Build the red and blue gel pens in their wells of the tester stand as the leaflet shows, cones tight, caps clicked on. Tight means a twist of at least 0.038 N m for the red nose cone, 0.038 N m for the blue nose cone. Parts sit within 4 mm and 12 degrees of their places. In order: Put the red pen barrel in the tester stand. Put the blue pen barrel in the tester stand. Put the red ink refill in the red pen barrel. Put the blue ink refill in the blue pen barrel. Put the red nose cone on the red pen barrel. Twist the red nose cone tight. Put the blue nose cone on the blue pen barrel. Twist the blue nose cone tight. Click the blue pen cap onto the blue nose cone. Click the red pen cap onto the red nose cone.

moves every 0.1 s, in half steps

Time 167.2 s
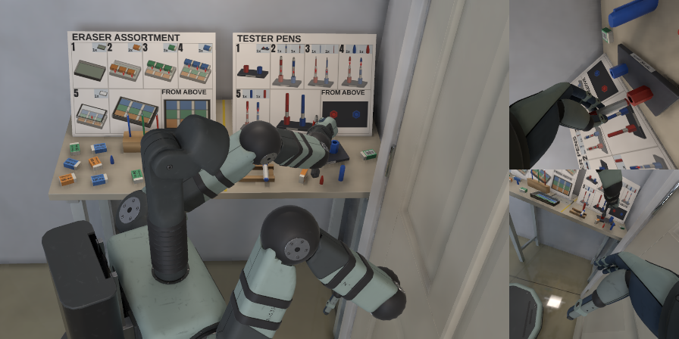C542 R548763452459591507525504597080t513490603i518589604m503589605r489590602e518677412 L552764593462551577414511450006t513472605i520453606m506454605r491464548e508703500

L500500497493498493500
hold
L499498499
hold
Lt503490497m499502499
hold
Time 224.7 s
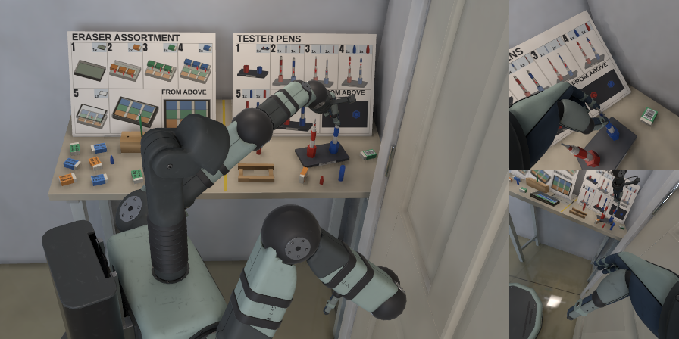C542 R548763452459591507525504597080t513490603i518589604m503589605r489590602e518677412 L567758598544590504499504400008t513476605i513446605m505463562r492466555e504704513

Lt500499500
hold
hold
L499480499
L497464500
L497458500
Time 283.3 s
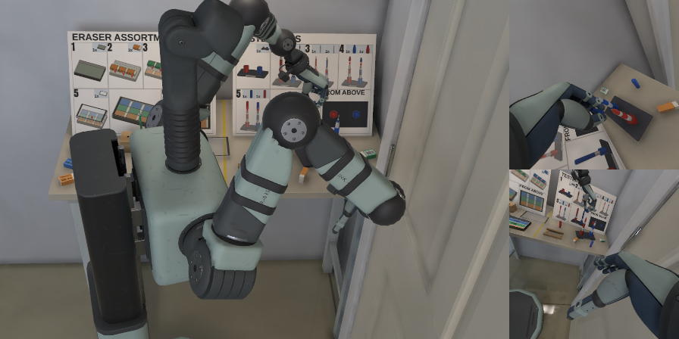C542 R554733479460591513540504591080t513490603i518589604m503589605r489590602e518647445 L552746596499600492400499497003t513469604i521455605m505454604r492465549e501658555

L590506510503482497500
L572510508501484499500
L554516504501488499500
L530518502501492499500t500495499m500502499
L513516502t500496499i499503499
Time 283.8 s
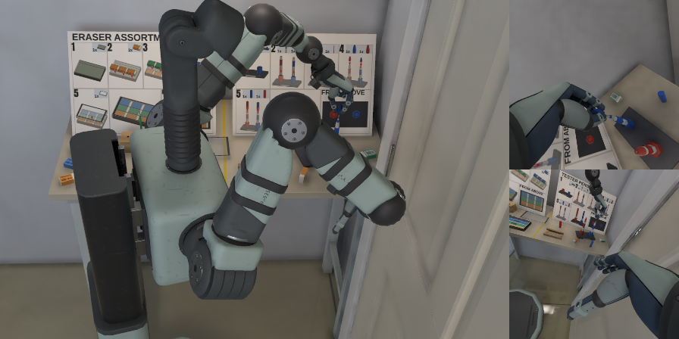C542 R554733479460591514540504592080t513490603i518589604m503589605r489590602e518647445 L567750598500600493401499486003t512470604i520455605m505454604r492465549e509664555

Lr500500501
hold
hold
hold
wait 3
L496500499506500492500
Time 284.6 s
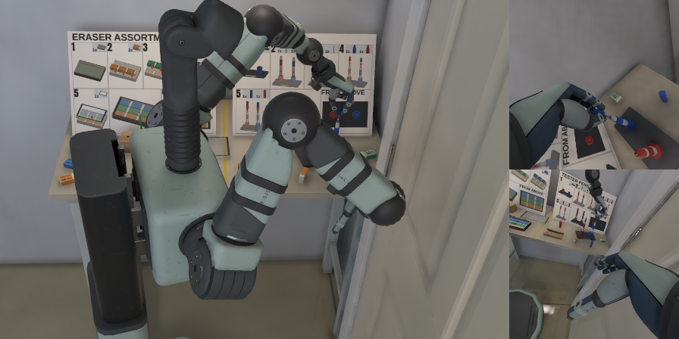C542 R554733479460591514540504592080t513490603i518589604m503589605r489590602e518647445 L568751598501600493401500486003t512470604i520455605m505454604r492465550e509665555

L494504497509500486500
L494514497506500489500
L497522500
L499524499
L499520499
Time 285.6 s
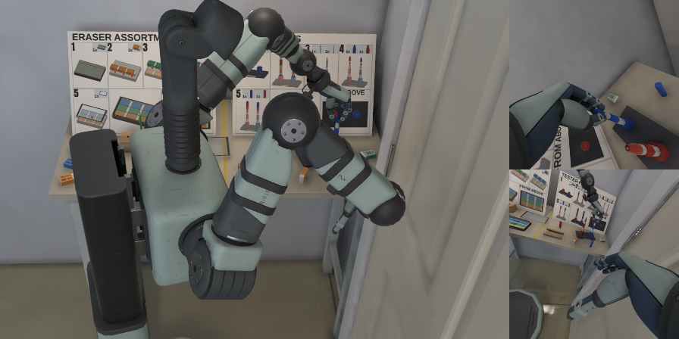C542 R554733479460591514540504592080t513490603i518589604m503589605r489590602e518647445 L567758598508600496400508498003t512470604i520455605m505454604r492465550e510669560

L499504499500550500500
L499504499500560500500
L500502500500568500500
L500504497499570501500i499504499
L499504499500566500500t500495498e476594576
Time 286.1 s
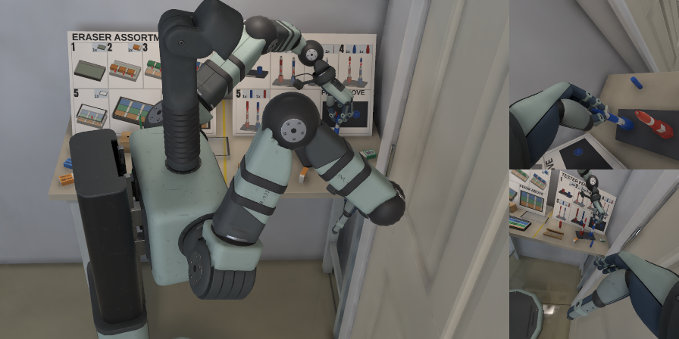C542 R554733479460591514540504591080t513490603i518589604m503589605r489590602e518647445 L567759598504600492415507552003t512470604i520455605m505454604r492465550e507684576

L497502500500540500500t500493498r500500499
hold
L499500496500502500500t501494498
hold
hold
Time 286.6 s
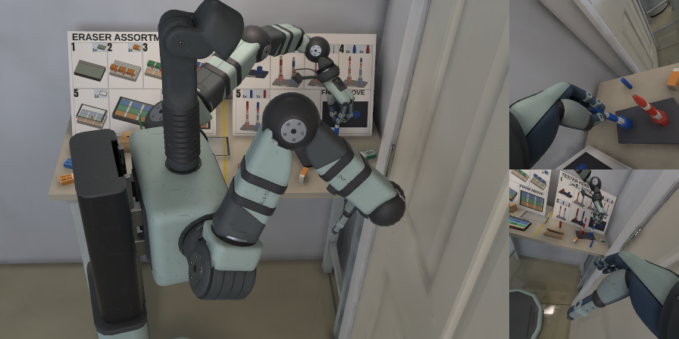C542 R554733479460591514540504591080t513490603i518589604m503589605r489590602e518647445 L567759598503600492426507567002t513468604i521455606m505454604r492465549e505692582

L500500497500494500500t500496499i499503499m500501500
L500498497500490500500t500499500i500501500
L499498496500488500500t500501500i500499500m500499500e500480494
L500498494500486500500
L500498494500466503500t500501500m500499500
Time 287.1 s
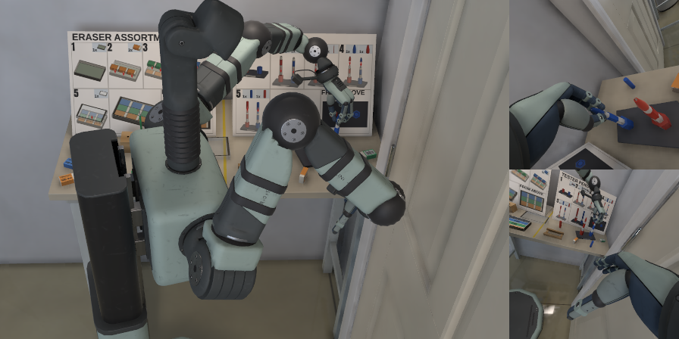C542 R554733479460591513540504592080t513490603i518589604m503589605r489590602e518647445 L567759598504600492421508561004t513470604i521454606m505453604r492465549e505688580

L500498494503442506500t500501500i500499500m500499500e511426445
L500496494507418510500t500503500i500496500m500496500
L500496494507400516500t500504500i500496500m500496500
L500496497504390518500t500502500i500496500r500500501
L500500500501388518500i499496499r500501503
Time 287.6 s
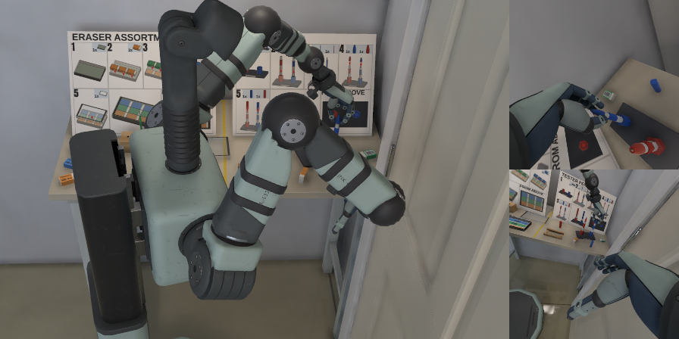C542 R554733479460591514540504592080t513490603i518589604m503589605r489590602e518647445 L568759598497600496401496488012t512473604i521450606m505448604r492465549e509668559

L501500501497390517500r500501505
L503498500493390515500m501500501
L501498499488388514500r500500503
L499498499487388512500t500501500i500500501m500499500r500500502
L497498500486390508500
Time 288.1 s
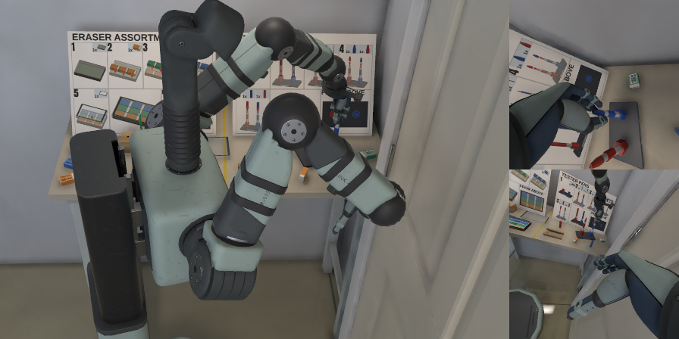C542 R554733479460591514540504592080t513490603i518589604m503589605r489590602e517647445 L568759598493598481460480410014t512473604i520447605m505448605r492466554e516667543

L499498501486390505500i500501500
L497500500490390501500
L496500499496390499500
L494498497500390500500
L493498496500388500500
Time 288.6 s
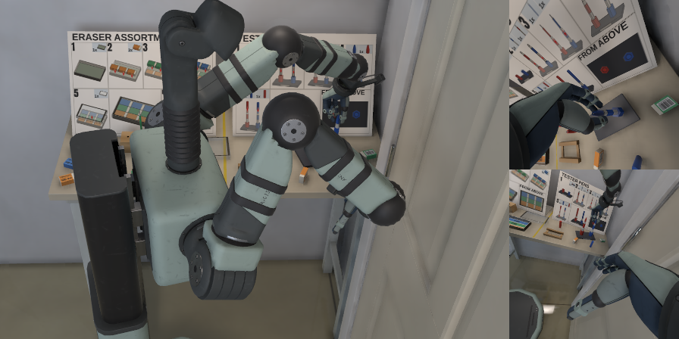C542 R554733479460591514540504592080t513490603i518589604m503589605r489590602e517647445 L568758599516596478555472421015t512474604i520448605m505447605r492466555e520674547

L494500494500390500500
L496500496500390500500
L497500494500390500500
L499498493500390500500e512556533
L497498494500390500500
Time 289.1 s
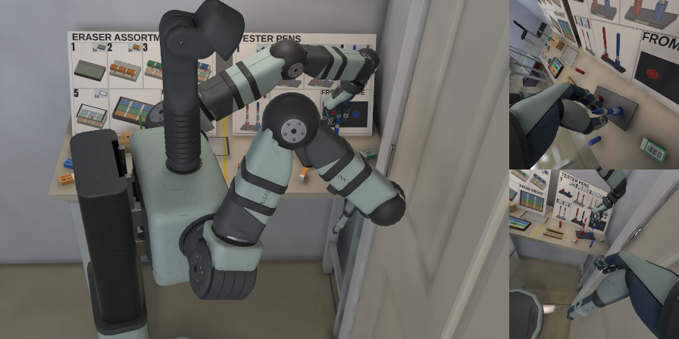C542 R554733479460591514540504591080t513490603i518589604m503589605r489590602e517647445 L568759598528596503596472508015t512474604i520448605m505447605r492466555e524687555

L496498496500394500500
L499500496499408499500
L499500496500428500500
L497500497500460500500
hold
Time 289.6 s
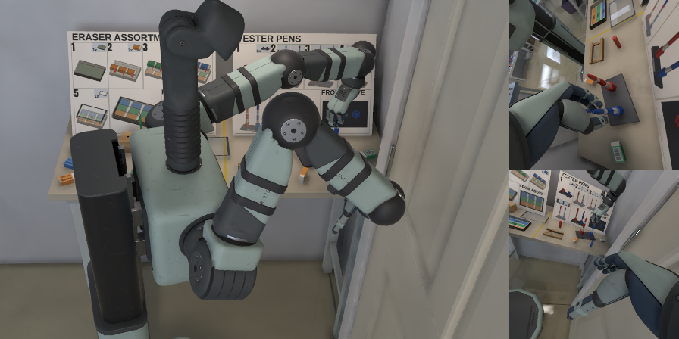C542 R554733479460591514540504591080t513490603i518589604m503589605r489590602e517647445 L567759598519596521565472570015t512474604i520448605m505447605r492466555e524696561

hold
hold
hold
hold
L494498497500504500500t500498500i500503500m500503500
L494498497500508500500t500496500i500504500m500504500
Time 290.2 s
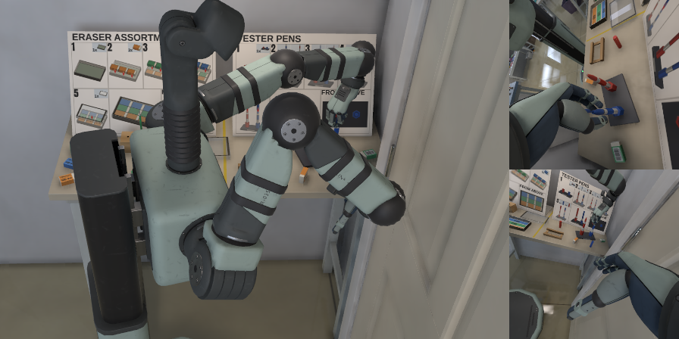C542 R554733479460591514540504592080t513490603i518589604m503589605r489590602e517647445 L567759598519596520567472569012t512473604i520449605m505448605r492466555e524696561

L494498497500510500500i500505500m500504500
L497498497500514500500t500497500i500505500m500504500
L497498497500534500500t500497500i500505500m500504500
L496498499500558500500t500501500i500506500m500504500
L497496500501584499500t500497499i499501499m500500499
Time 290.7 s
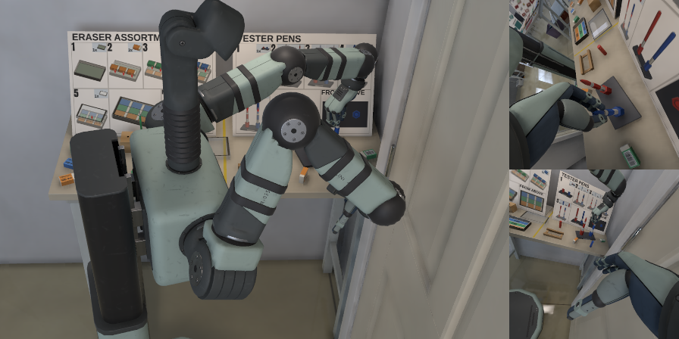C542 R554733479460591514540504592080t513490603i518589604m503589605r489590602e517647445 L567759598524596512586473543006t513472605i521455606m505454605r492466555e524692559

L496498501501604499500t501492498i499502498m500501499r500500498
L497498500500612500500t501490497i499502498m500501499
L497496500501612501500i499504499m500503499r500500498
L499498501500612500500t500493498r500500498
L500498500500614500500t499494498i499506498r500500498
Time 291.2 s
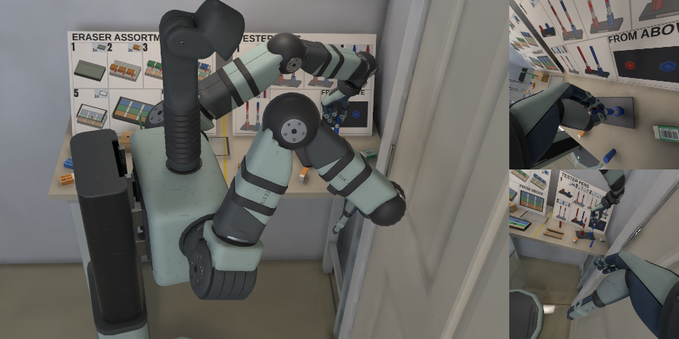C542 R554733479460591514540504592080t513490603i518589604m503589605r489590602e517647445 L567759598523596485581473447003t514469604i520454606m505453605r492466552e522679551

L500498500500614500500r500500498
L501498499500612500500t499493498m500503499r500500498
L503498500500612500500
L503498500500614500500t500493498r500500498e488478487
L501498499499614499500
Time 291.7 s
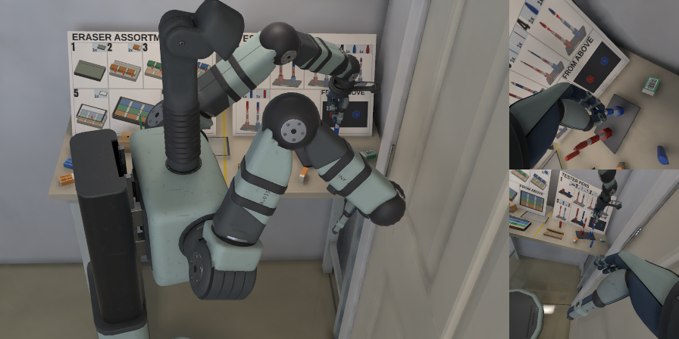C542 R554733479460591514540504592080t513490603i518589604m503589605r489590602e517647445 L568759598497596473493473404003t513469604i521455605m505453605r492466549e518670545

L503496497499612499500
L503498497500612500500t500494498i499504499r500499499
L500498497500614500500t500495499i499503499m500502499
L499500496499614499500
L499500496499614499500
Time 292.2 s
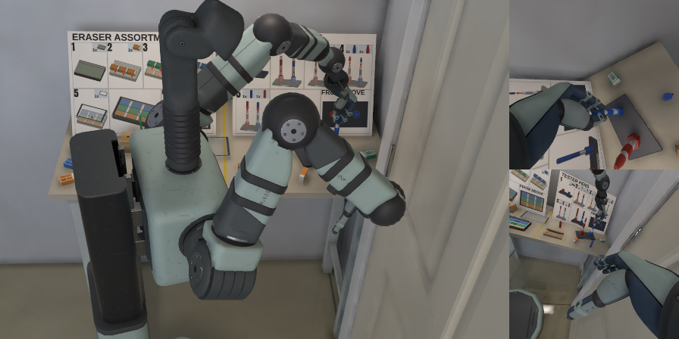C542 R554733479460591514540504592080t513490603i518589604m503589605r489590602e517647445 L568759598475596488413472459003t513469604i521455606m505453605r492465548e514668551

L497500494500614500500r500500501
L497500494500614500500
L497500494500614500500
L497498494500614500500
L496498493500614500500t500494498i499504499m500503499
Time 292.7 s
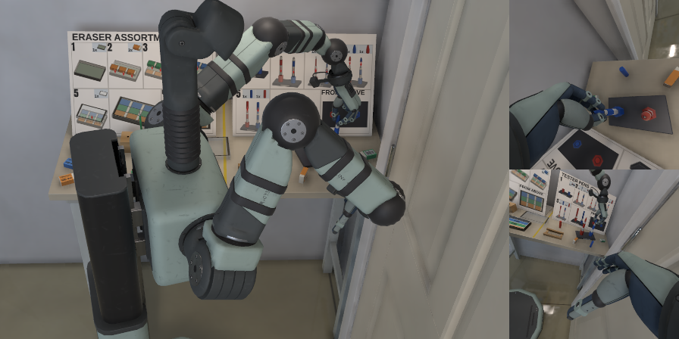C542 R554733479460591514540504591080t513490603i518589604m503589605r489590602e517647445 L567759598477596516422472556003t513470605i521455605m505453605r492465549e513678565

L494498494500610500500t501493497r500499499
L494498494500594500500t501492497i498504498
L494498497500572500500r499499498
L496498499500540500500t500494498
hold
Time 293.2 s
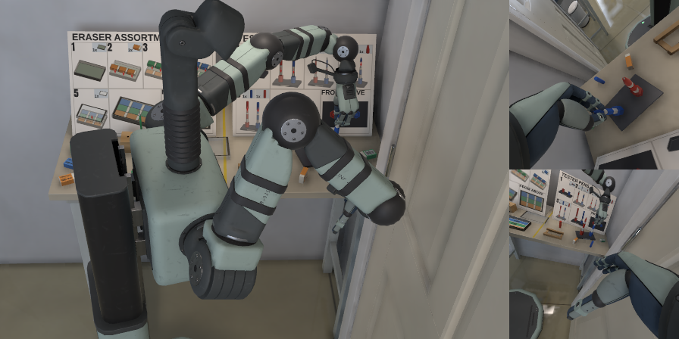C542 R554733479460591514540504591080t513490603i518589604m503589605r489590602e517647445 L567759598492596527472472592003t513469604i520454605m505454605r491464547e512694577

hold
Lr500500501
hold
L496498496500500500500
L496498496500498500500t500497499i500502499m500501499
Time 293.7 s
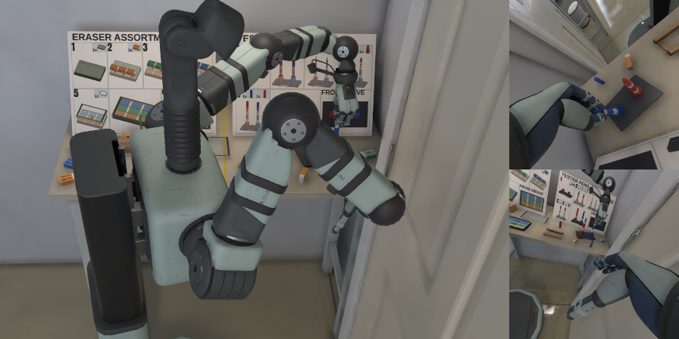C542 R554733479460591514540504592080t513490603i518589604m503589605r489590602e517647445 L567759598492596526471472592003t513469604i520454605m505454605r491464548e512694577

L497498497500494500500t500499500i500499500m500501500r500500499
L499498496500492500500t500501500m500499500
L499498496500490500500m500499500
L499498496500478500500t500501500i500499500m500498500
L500498494500456500500t500501500
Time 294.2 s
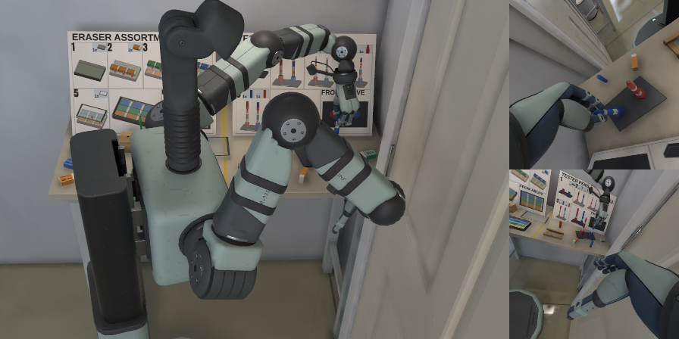C542 R554733479460591513540504592080t513490603i518589604m503589605r489590602e517647445 L567759598488596524458473587007t513471604i520452605m505452605r491464547e512692576

L501498496500432500500t500503500i500496500m500496500
L501498499501410499500m500496500
L500496500503398500500r500500501
L499496501501394501500i500498500r500501504
L499498501500392500500r501502505
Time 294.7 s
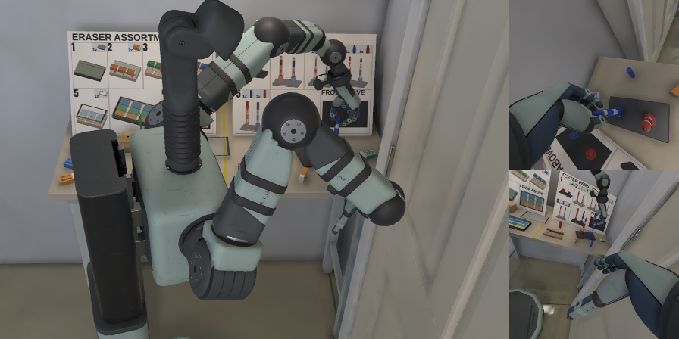C542 R554733479460591514540504592080t513490603i518589604m503589605r489590602e517647445 L568759598473596506407472523013t513474604i520448605m505448605r491465549e514676563

L499498504501392499500m501499500r501502506e509466444
L499498501501394499500
L500498500500394500500r500500503
L499498499500394500500r500500502
L496498499501392501500
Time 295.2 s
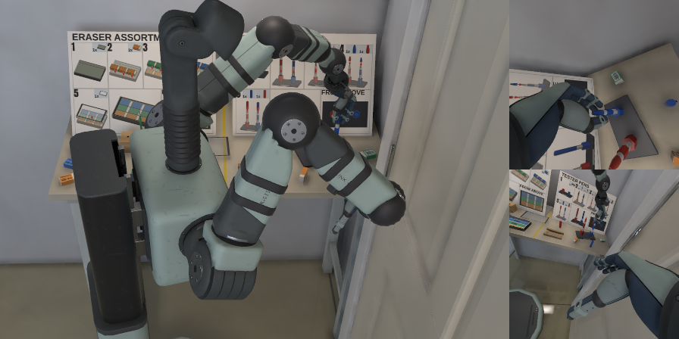C542 R554733479460591514540504592080t513490603i518589604m503589605r489590602e518647445 L568759598480596481430472434014t513474604i520447605m506447605r492466555e515669549

L494498500501392501500
L497498500501392499500
L497498500501392499500
L494500500500394500500
L493500498500394500500
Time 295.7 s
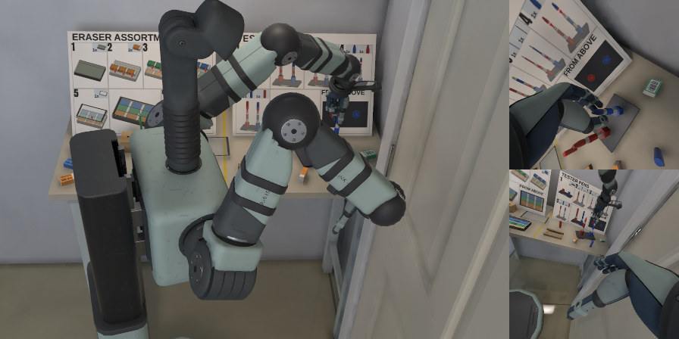C542 R554733479460591514540504592080t513490603i518589604m503589605r489590602e518647445 L568759598505596473518472406014t513474604i520447605m506447605r492466556e518670544

L494500497500392500500
L494498497500392500500
L496498499501392501500
L496498499501394501500
L496500496500394500500
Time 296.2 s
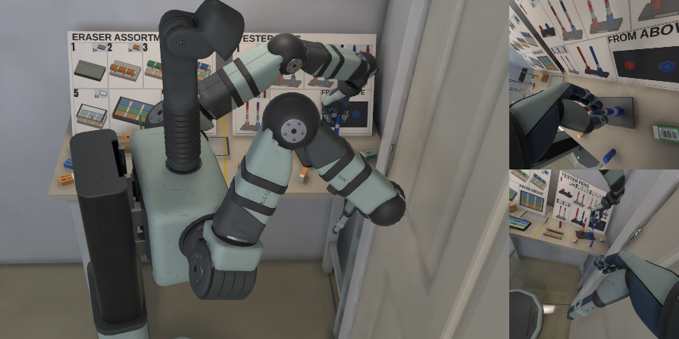C542 R554733479460591514540504591080t513490603i518589604m503589605r489590602e517647445 L568759598525596490590473465014t513474604i520447605m506447605r492466556e522680550

L497498494501402499500
L496498496500420500500
L496498496500446500500
L497498497500476500500
hold
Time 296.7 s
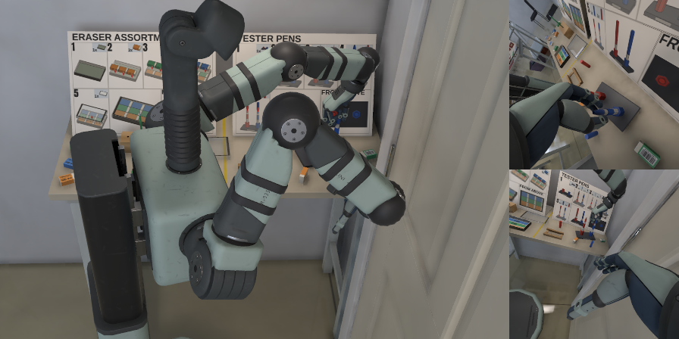C542 R554733479460591514540504592080t513490603i518589604m503589605r489590602e517647445 L567759598527596504595473515014t513474604i520447605m506447605r492466556e524688556

hold
hold
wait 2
L496498499500504500500t499497500i500504500m500503500
L496500499500508500500t499496500i500505500m500504500
L496500499501510499500t500496500i500506500m500504500
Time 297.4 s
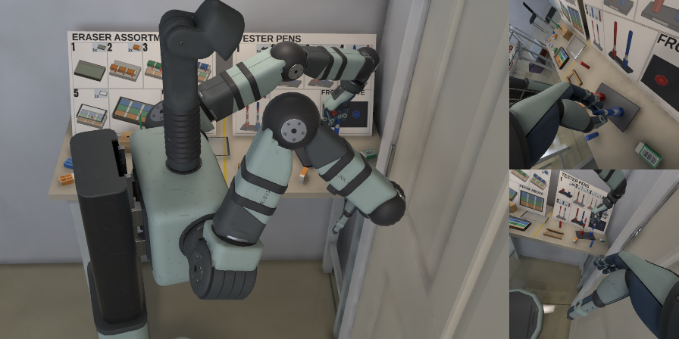C542 R554733479460591514540504592080t513490603i518589604m503589605r489590602e517647445 L567759598527596503596473511009t512472604i520450606m506449605r492466556e524687556

L499498499501514499500t500496500i500506500m500505500
L499498499500532500500t500501500i500503500m500505500
L497498500500556500500t500499500i499502499m499500500
L497498500500584500500t501493498i499503498m500500499r500500499
L499498499500602500500t501488496i499504498m500501498r500500497
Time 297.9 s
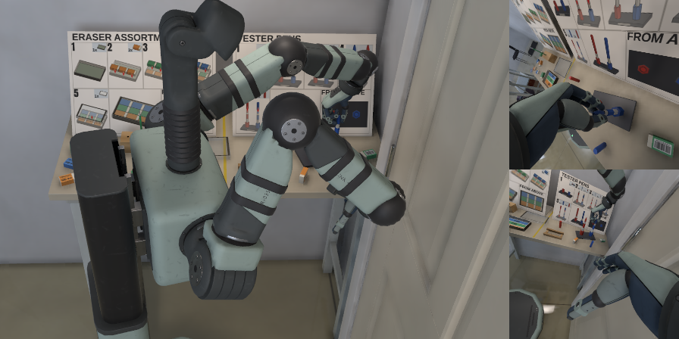C542 R554733479460591514540504592080t513490603i518589604m503589605r489590602e517647445 L567759598526596492592472471006t513471605i520454605m505452605r492466555e522681552

L499498501500610500500t501490497m500503499
L500496503500610500500t500493498r500500498e489462463
L501498501500610500500t500493498i499505499m500504499r500500498
L501498499500610500500t500494498i499504499m500503499r500500498
L501498499500610500500r500500498
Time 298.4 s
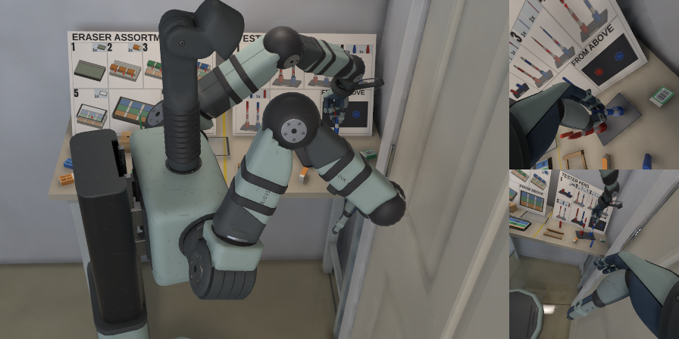C542 R554733479460591514540504592080t513490603i518589604m503589605r489590602e518647445 L568759598506596473523473407004t513469604i520454606m505453605r492466551e519671544

L501498499500612500500t500492497i499505498r500500498
L500498497500612500500m500503498r500500498
L501498496499610499500r500500498
L501498496499610499500t499492498r500499498
L501498496500612500500
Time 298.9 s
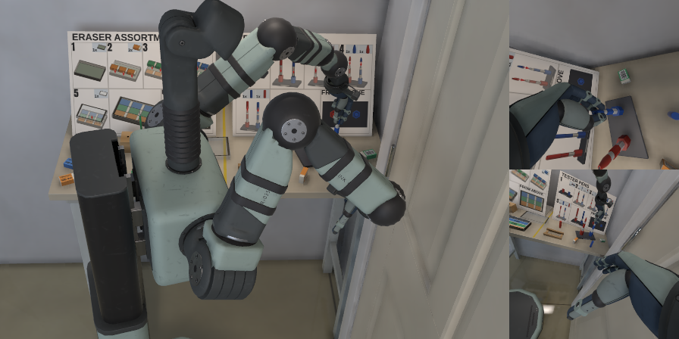C542 R554733479460591514540504592080t513490603i518589604m503589605r489590602e518647445 L568759598481596481431473433003t513469604i521455605m506453605r492466548e516668548

L500500494500612500500
L499500496500612500500
L497498494500612500500i498504499r499499499
L496498493500610500500
L496498493500610500500
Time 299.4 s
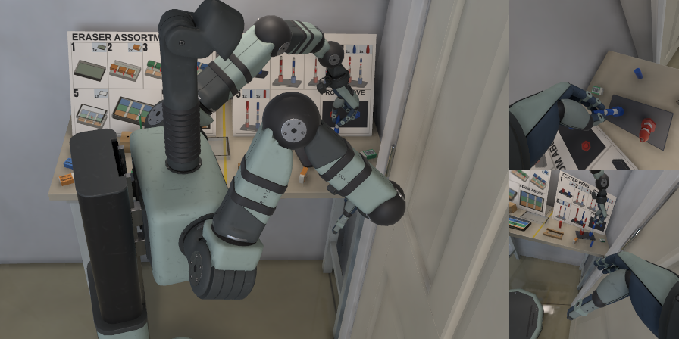C542 R554733479460591514540504591080t513490603i518589604m503589605r489590602e518647445 L567759598474596507407473525003t512469604i520454606m506453604r491464547e514675561

L496500493499612501500
L494502491499612501500
L494502494500608500500
L494500497500592500500
L493498498500570500500
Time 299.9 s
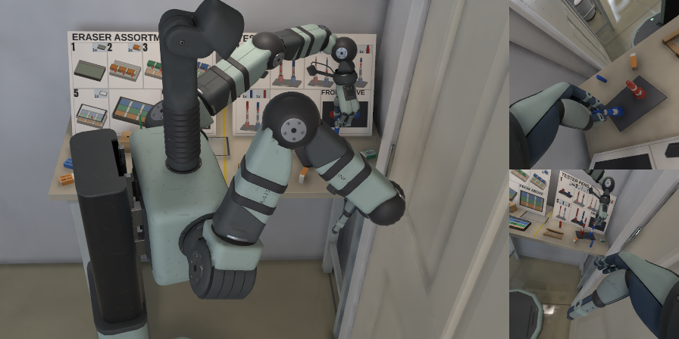C542 R554733479460591514540504591080t513490603i518589604m503589605r489590602e518647445 L567759598491596526470472591003t512469605i520455606m505453604r491464547e512695576

L494498497500538500500
L496498496
hold
Li499505498m500502500
Lt500494498i499504499m500501500
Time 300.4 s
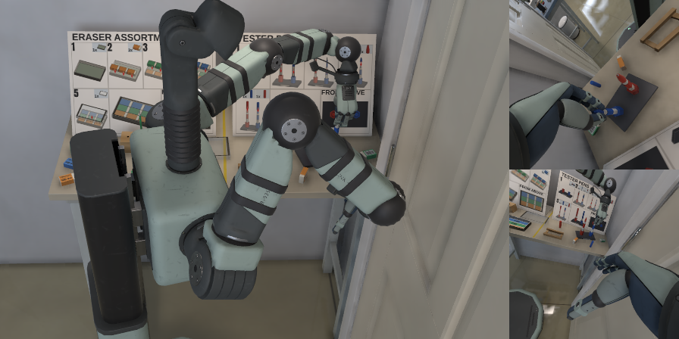C542 R554733479460591514540504591080t513490603i518589604m503589605r489590602e517647445 L567759598496596527486472595003t512469604i520454606m505453604r491464547e512698578

L499498496500496500500t500498500i500501500
L499498496500492500500t500501500i500499500m500500499
L499498496500492500500m500499500
L497498497500488500500t500501500i499499500
L499498496500468500500i500498500m500499500
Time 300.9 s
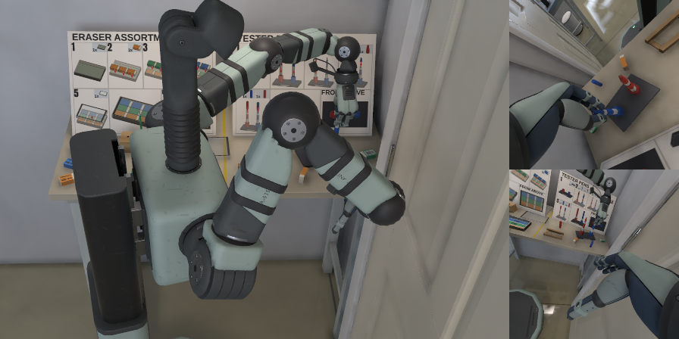C542 R554733479460591514540504592080t513490603i518589604m503589605r489590602e517647445 L567759598494596527479473594006t512471605i520453606m505452605r491464547e512697578

L499498493500444500500t500503500i500496500m500497500e506448472
L500498494500418500500t500504500i500495500m500495500
L500496500501398499500
L500496503501390499500t500501499i500497499m500498500r500501504
L500496503501390499500t501500500m500500501
